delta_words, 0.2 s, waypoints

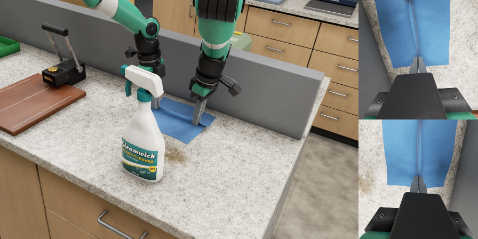R 96 551 843, -8 99 14, 55 -7 83, 2. L -28 551 919, 16 99 -2, -55 7 -83, 2. Base. Camera 575, 5 55 84, 100 -8 0

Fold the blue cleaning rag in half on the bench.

R right 6 up 31 away 9 tipaway 8 tipright 5 close 2 L right 6 up 31 away 9 tipaway 8 tipright 5 close 1 B500500500
